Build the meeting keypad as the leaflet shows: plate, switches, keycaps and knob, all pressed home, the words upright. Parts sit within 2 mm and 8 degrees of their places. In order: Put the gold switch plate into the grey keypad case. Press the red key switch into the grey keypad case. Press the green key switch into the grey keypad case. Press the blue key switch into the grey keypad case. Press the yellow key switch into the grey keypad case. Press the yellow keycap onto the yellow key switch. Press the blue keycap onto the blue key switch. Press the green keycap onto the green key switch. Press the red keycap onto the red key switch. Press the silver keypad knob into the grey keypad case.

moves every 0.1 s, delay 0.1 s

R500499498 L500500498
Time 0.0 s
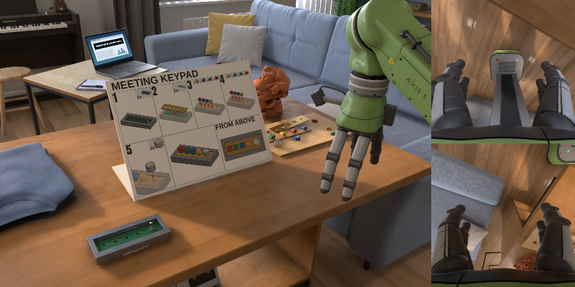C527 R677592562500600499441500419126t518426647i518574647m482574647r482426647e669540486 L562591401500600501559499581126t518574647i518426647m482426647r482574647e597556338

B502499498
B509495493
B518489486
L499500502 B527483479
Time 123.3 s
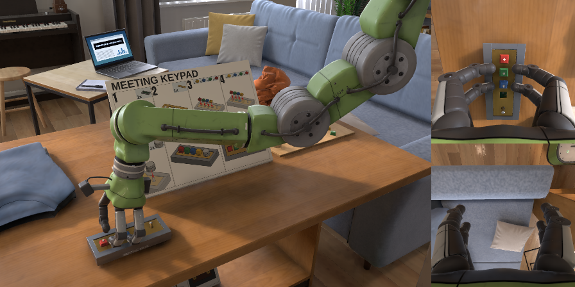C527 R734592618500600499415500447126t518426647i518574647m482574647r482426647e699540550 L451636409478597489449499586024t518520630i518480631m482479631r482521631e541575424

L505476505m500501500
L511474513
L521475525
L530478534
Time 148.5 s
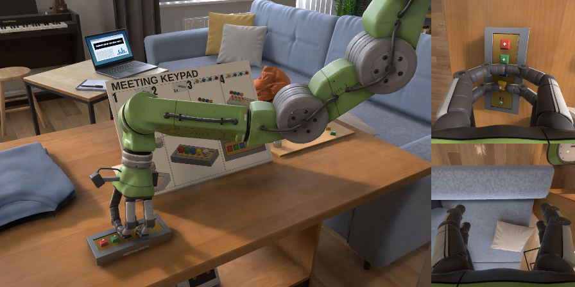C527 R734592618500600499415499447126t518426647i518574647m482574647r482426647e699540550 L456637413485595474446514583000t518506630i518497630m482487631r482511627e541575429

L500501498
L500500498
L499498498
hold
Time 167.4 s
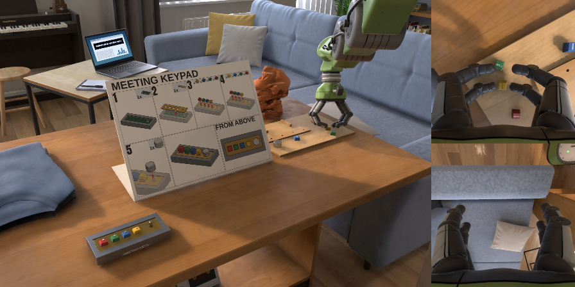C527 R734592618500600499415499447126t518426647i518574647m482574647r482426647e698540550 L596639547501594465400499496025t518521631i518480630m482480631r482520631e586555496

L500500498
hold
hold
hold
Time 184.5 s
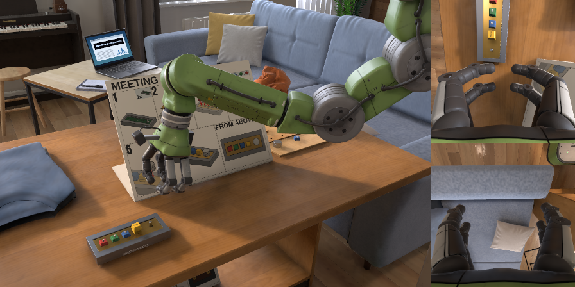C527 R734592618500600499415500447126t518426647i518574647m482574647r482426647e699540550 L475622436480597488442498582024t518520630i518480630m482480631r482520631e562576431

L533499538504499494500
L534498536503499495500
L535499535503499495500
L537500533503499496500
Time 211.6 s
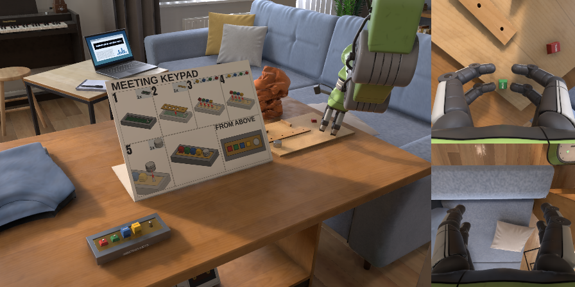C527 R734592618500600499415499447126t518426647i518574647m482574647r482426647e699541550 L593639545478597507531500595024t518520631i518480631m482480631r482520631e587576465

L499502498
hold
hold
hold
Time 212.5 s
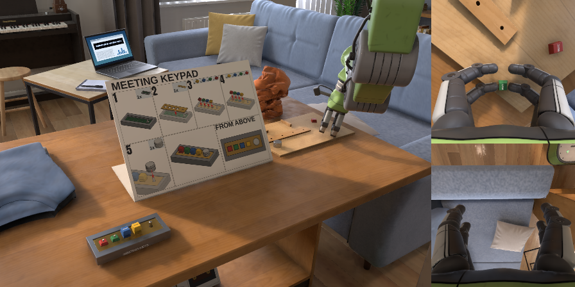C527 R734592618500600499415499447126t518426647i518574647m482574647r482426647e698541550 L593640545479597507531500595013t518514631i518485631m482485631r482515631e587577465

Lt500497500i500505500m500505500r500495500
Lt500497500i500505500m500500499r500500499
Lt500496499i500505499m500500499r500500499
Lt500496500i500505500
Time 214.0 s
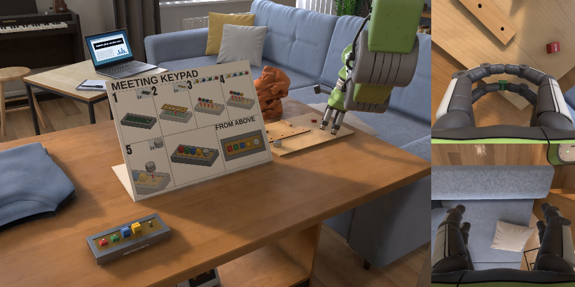C527 R734592618500600499415499447126t518426647i518574647m482574647r482426647e699541550 L593636544479597508531499595000t518508630i518496630m482487631r482514631e587576464

L493477488500490498500
L486478483500485498500
L480480478500482497500
L477483473500481497500
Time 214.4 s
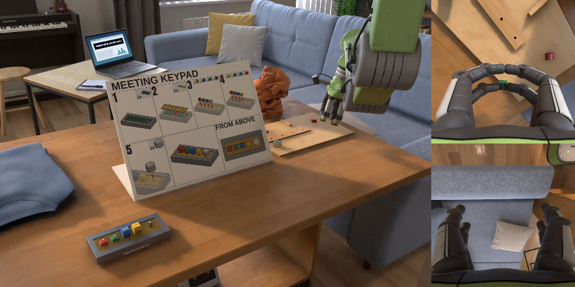C527 R734592618500600499415499447126t518426647i518574647m482574647r482426647e699541550 L588626538481598505512497599000t518508630i518496630m482487631r482514631e584576459

L475486470500480497500
L472490468500480497500
L469493468499480497500
L467496467499480497500
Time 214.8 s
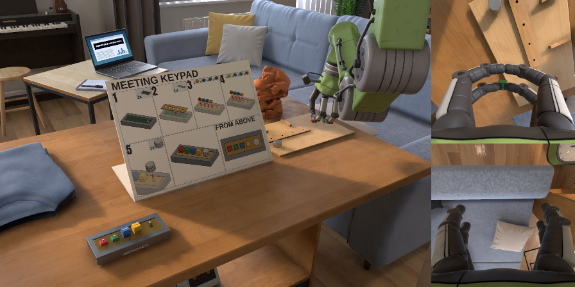C527 R734592618500600499415499447126t518426647i518574647m482574647r482426647e699541550 L577622525485599501483496599000t518508630i518496630m482487631r482514631e580577449

L466498465499480497500
L465498463500480497500
L465498462500480497500
L465498460500480497500
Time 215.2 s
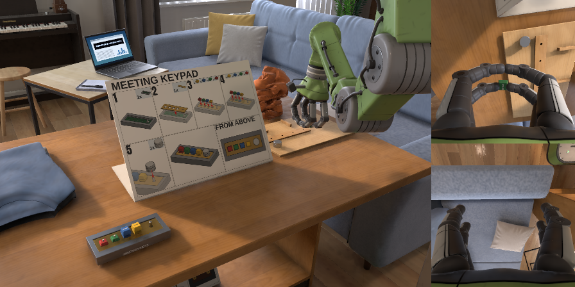C527 R734592618500600499415499447126t518426647i518574647m482574647r482426647e699541550 L563620510491600499456497590000t518508630i518496630m482487631r482514631e577578437

L465498460499481497500
L462499462499487498500
L458501464499494500500
L454502467
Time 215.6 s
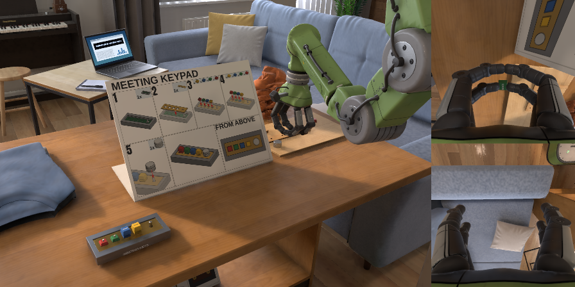C527 R734592618500600499415499447126t518426647i518574647m482574647r482426647e699540550 L548620494495600497440499580000t518508630i518496630m482487631r482513631e579578427

L452503469
L452502470
L453501469
L454500469
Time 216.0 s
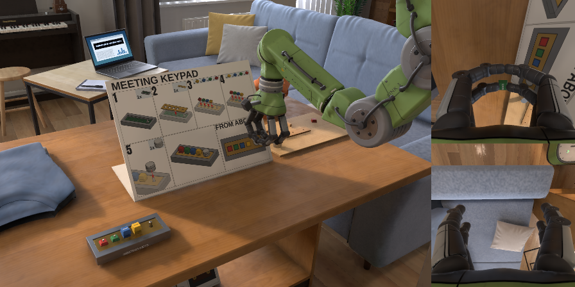C527 R734592618500600499415499447126t518426647i518574647m482574647r482426647e699540550 L529621482495600497440499580000t518508630i518496630m482487631r482513631e580577427

L453499469499501502500
L454499468498501503500
L455500466498501503500
L455501466498501503500
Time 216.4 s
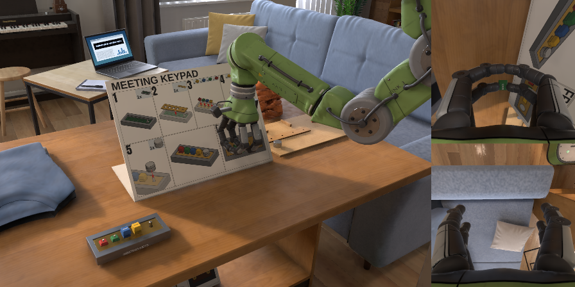C527 R734592618500600499415499447126t518426647i518574647m482574647r482426647e699540550 L510620469493600496441499581000t518508630i518496630m482487631r482513631e576576430

L455501466498501503500
L457501466498501502500
L458500464498501502500
L458500462498501503500
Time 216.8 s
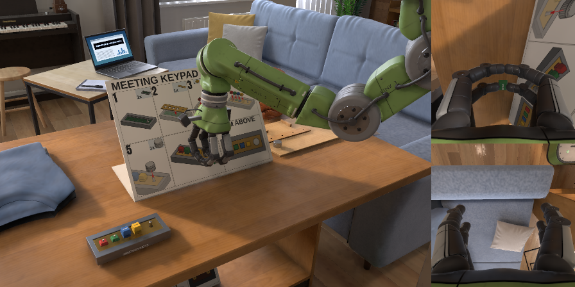C527 R734592618500600499415499447126t518426647i518574647m482574647r482426647e699540550 L492620455490599494442499581000t518508630i518496630m482487631r482513631e568576432

L458501462498502503500
L459501462498502503500
L460502463498501503500
L460504462498501503500
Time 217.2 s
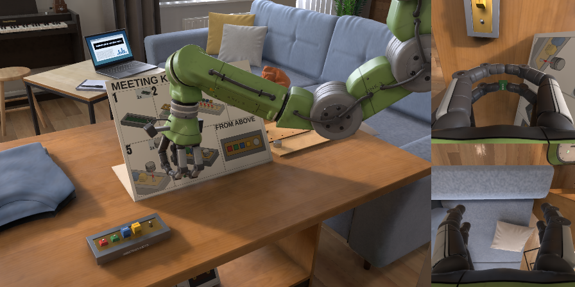C527 R734592618500600499415499447126t518426647i518574647m482574647r482426647e699540550 L476621440487599492444499583000t518508630i518496630m482487631r482513631e558575432

L459506461499502503500
L460508459499502503500
L462509459498501503500
L464510461498501503500
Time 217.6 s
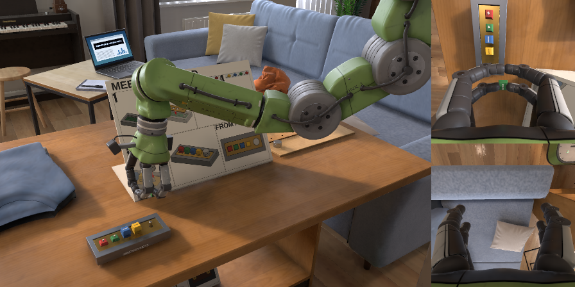C527 R734592618500600499415499447126t518426647i518574647m482574647r482426647e699540550 L460624423484598491445499584000t518508630i518496630m482487631r482513631e545573429

L465511463498501503500
L472514467499501503500
L479516472
L486516479
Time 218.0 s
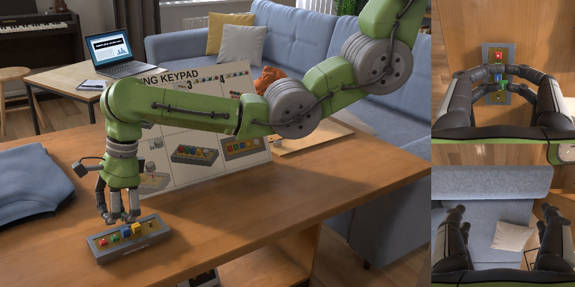C527 R734592617500600499415499447126t518426647i518574647m482574647r482426647e699540550 L448630410482598490446499584000t518508630i518496630m482487631r482513631e535571424

L490512486
L495507492
hold
hold
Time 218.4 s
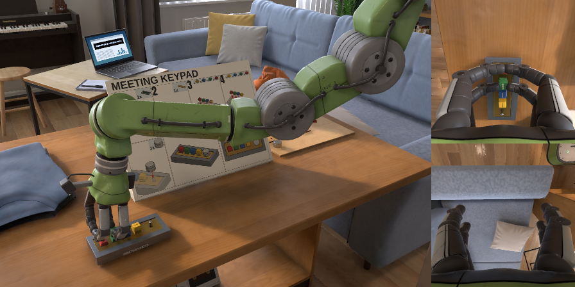C527 R734592617500600499415500447126t518426647i518574647m482574647r482426647e699540550 L445633406482598490446499584000t518508630i518496630m482487631r482513631e533570423

hold
hold
L500501499
L500502499
L500503499
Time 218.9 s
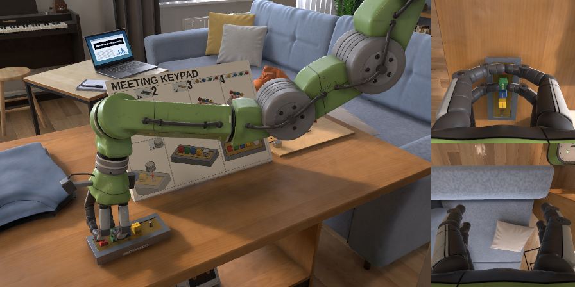C527 R734592617500600499415500447126t518426647i518574647m482574647r482426647e699540550 L445633406481598489446499584000t518508630i518496630m482487631r482513631e533571423

L499502499
hold
L500501500
hold
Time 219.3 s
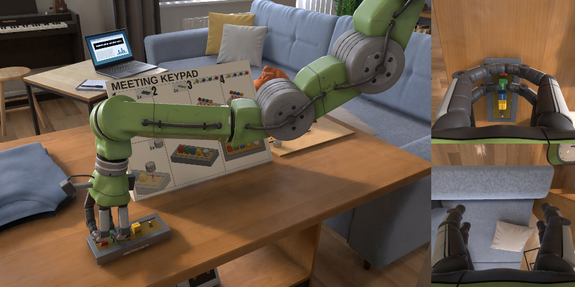C527 R734592618500600499415500447126t518426647i518574647m482574647r482426647e699540550 L445634406481598489447499584000t518508630i518496630m482487631r482513631e533571423

hold
hold
hold
hold
hold
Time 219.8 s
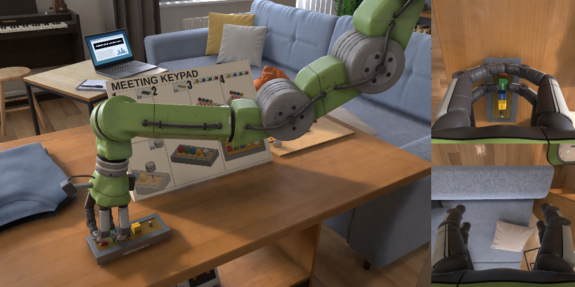C527 R734592617500600499415500447126t518426647i518574647m482574647r482426647e699540550 L445634407481598489447499585000t518508630i518496630m482487631r482513631e533571423

L501501499
hold
hold
hold
Lt500495497i500508495m500509495r500491495
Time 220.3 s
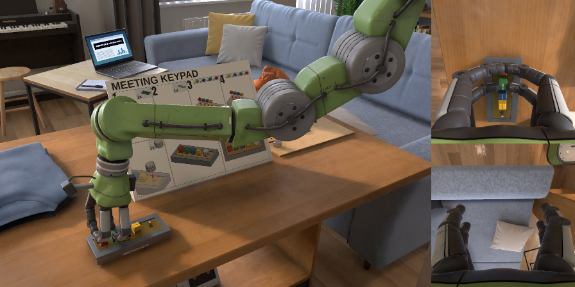C527 R734592617500600499415500447126t518426647i518574647m482574647r482426647e699540550 L445634407481598489447499585000t518508630i518496630m482487631r482513631e533571423

L500500499
L500500498t500494497r500490495
Li500508495
hold
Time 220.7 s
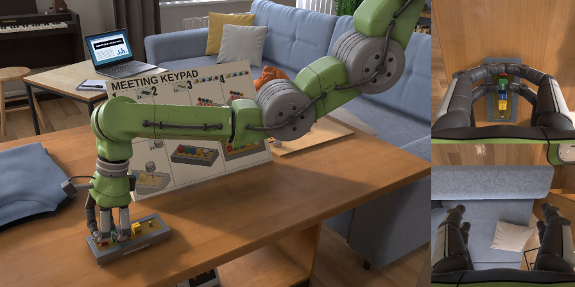C527 R734592618500600499415500447126t518426647i518574647m482574647r482426647e699540550 L445634406481598489447499584000t518507630i518496630m482487630r482513631e533571423

L500501499
hold
L500502498
hold
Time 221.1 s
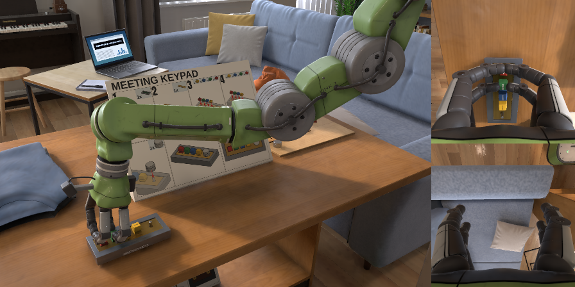C527 R734592618500600499415500447126t518426647i518574647m482574647r482426647e699540550 L445635406481598489447499585000t518507630i518496630m482487630r482513631e533571423

L501503498
L501504498
hold
L500504498r500490495
L501505498
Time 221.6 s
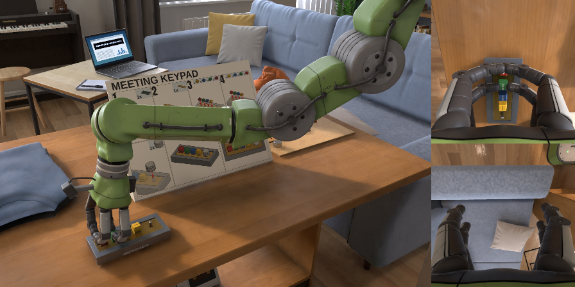C527 R734592618500600499415499447126t518426647i518574647m482574647r482426647e699540550 L445635406481598490446499584000t518507630i518496630m482487630r482513630e533571423

L501506498
hold
L501507498m500509496
L501508498
L501508498
L501509498r500490496
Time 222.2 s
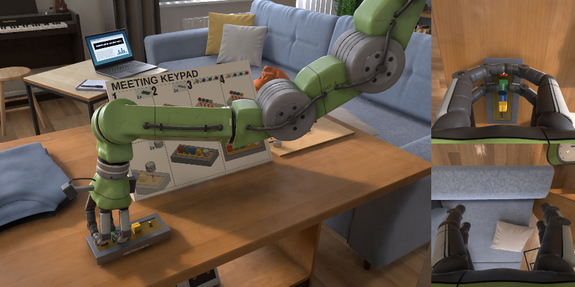C527 R734592618500600499415499447126t518426647i518574647m482574647r482426647e699540550 L445635406481598490446498584000t518507630i518496630m482487629r482514630e533571422

hold
L501510498
hold
L501510498499500500500
L499501499500500500500
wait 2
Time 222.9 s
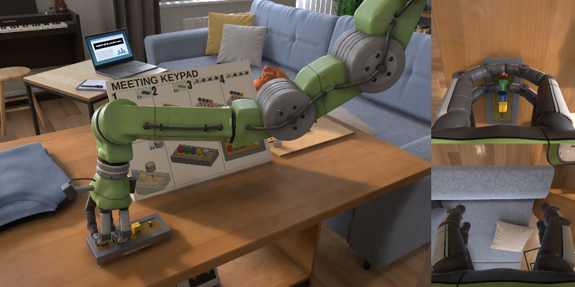C527 R734592618500600499415499447126t518426647i518574647m482574647r482426647e699541550 L445635406481598490446498584000t518507630i518496630m482487630r482513630e533571422

L499502498
hold
hold
Lt500496497i500506496m500508496r500492496
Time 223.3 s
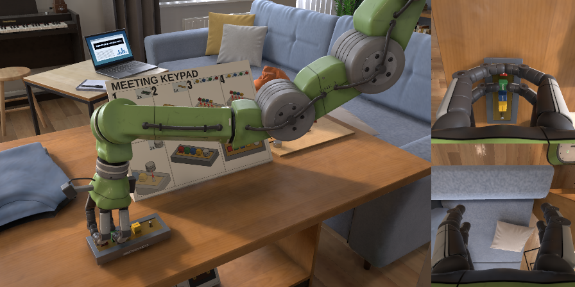C527 R734592618500600499415499447126t518426647i518574647m482574647r482426647e699540550 L445635406481598490446498584000t518507630i518496630m482487630r482513630e533571422

L499501499t500503499i500497498m500502498r500498498
Lt500510500i500488500m500496500r500504500
L499500499t500512501i500485501m500493501r500507501
Lt500510501m500492501r500508501
Lm500495501r500505501
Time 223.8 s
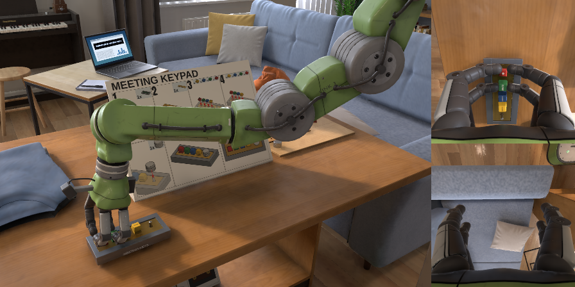C527 R734592617500600499415500447126t518426647i518574647m482574647r482426647e699540550 L445635406481598490447498584016t518517631i518485630m482483630r482517630e533571423

L501499499i500497500r500502500
hold
L501498499m500501500
L500497499
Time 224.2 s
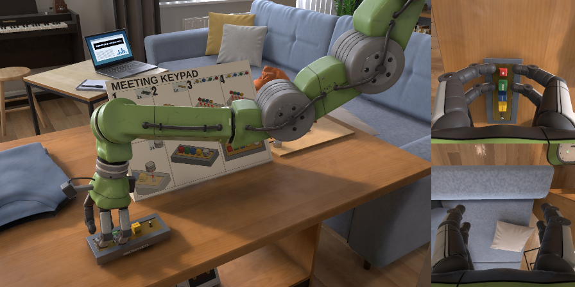C527 R734592618500600499415500447126t518426647i518574647m482574647r482426647e699540550 L445635406481598490447498584024t518520631i518480631m482479630r482520630e533571423

L500495499
L500493499
L500491499
L499490499
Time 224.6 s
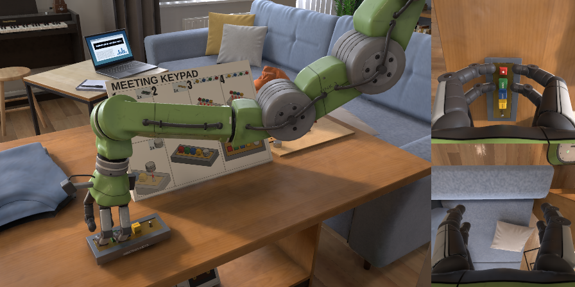C527 R734592617500600499415500447126t518426647i518574647m482574647r482426647e699540550 L445633406481598490446498584024t518520631i518480631m482480630r482520630e533571423

L500494499
L500498499
hold
hold
L505494505501497500500
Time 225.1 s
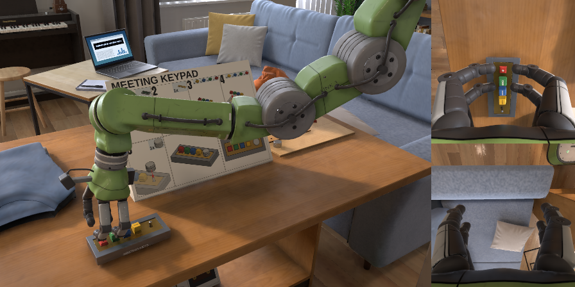C527 R734592618500600499415500447126t518426647i518574647m482574647r482426647e699540550 L445630406481598490447498584024t518520631i518480631m482480630r482520630e533570423

L511487511501494499500
L517483518501491499500
L521483523501489499500
L527486529502486498500
